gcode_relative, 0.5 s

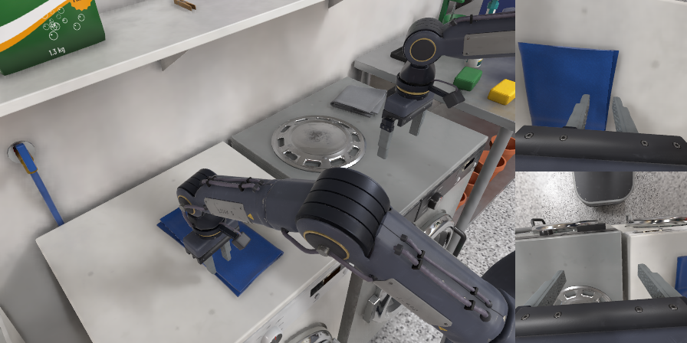R 443 -53 236, 0 0 -100, 0 100 0, 110. L 582 361 41, 0 -6 -100, -9 99 -6, 34. Camera 119 621 757, 58 -48 -66, -66 -75 -3

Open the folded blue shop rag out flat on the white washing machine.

T2 G91 G1 X0.0 Y0.3 Z-17.5
